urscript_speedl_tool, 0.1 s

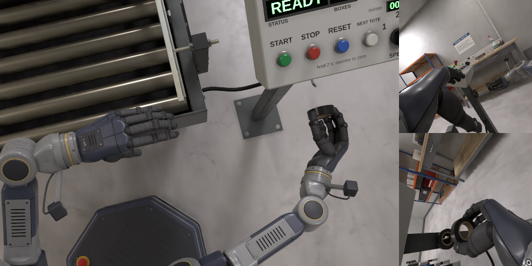R 281 872 177, -22 0 97, 84 50 20, 54, tips 15 12 125, 21 80 126, 4 82 125, -12 76 122, -28 78 109. L -99 713 92, 69 71 12, -67 70 -26, 96, tips 15 12 123, 21 -105 124, 4 -106 125, -13 -107 121, -28 -105 102. Camera 1107, -1 99 15, 100 1 0

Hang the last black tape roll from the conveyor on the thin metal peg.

speedl(in_tool([0.034, -0.022, 0.088, 0.00, 0.00, 0.00]), a=5) # right
rq_move(150) # right
set_thumb([0.000, 0.000, 0.000]) # right
set_index([0.000, 0.000, 0.000]) # right
set_middle([0.000, 0.000, 0.000]) # right
set_ring([0.000, 0.000, 0.000]) # right
set_little([0.000, 0.000, 0.000]) # right
speedl(in_tool([0.000, 0.000, 0.000, 0.00, 0.00, 0.00]), a=5) # left
rq_move(1) # left
set_thumb([0.000, 0.000, 0.000]) # left
set_index([0.000, 0.000, 0.000]) # left
set_middle([0.000, 0.000, 0.000]) # left
set_ring([0.000, 0.000, 0.000]) # left
set_little([0.000, 0.000, 0.000]) # left
